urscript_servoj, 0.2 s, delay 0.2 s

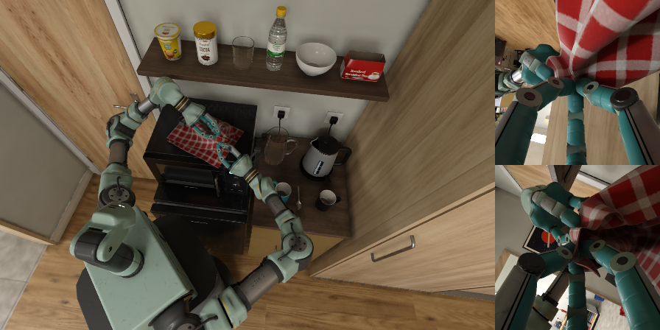R joints 86 7 -107 82 -116 -47 58, 462 246 372, -16 95 26, -21 22 -95, 0, tips 0 -6 148, 9 4 149, -6 3 148. L joints 56 68 -22 108 -98 97 78, 472 296 390, 36 -70 -62, 48 71 -51, 1, tips 0 7 147, 7 -7 147, -7 -6 147. Torso joints 488. Camera 174 -247 1173, 34 39 -86, 79 -62 3
servoj([1.4974, 0.1200, -1.8607, 1.4388, -2.0332, -0.8126, 1.0096]) # right
rq_move(255) # right
set_thumb([0.000, -0.006, 0.148]) # right
set_index([0.009, 0.004, 0.149]) # right
set_middle([-0.006, 0.003, 0.148]) # right
servoj([0.9742, 1.1842, -0.3890, 1.8926, -1.7041, 1.6860, 1.3532]) # left
rq_move(253) # left
set_thumb([0.000, 0.007, 0.147]) # left
set_index([0.007, -0.007, 0.147]) # left
set_middle([-0.007, -0.006, 0.147]) # left
set_torso([0.488])

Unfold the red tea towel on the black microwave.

servoj([1.4973, 0.1186, -1.8609, 1.4375, -2.0330, -0.8119, 1.0093]) # right
rq_move(156) # right
set_thumb([0.000, 0.028, 0.121]) # right
set_index([-0.034, -0.020, 0.105]) # right
set_middle([0.034, -0.020, 0.105]) # right
servoj([0.9718, 1.1855, -0.3874, 1.8915, -1.7022, 1.6847, 1.3511]) # left
rq_move(168) # left
set_thumb([0.000, -0.027, 0.122]) # left
set_index([-0.030, 0.017, 0.109]) # left
set_middle([0.030, 0.018, 0.108]) # left
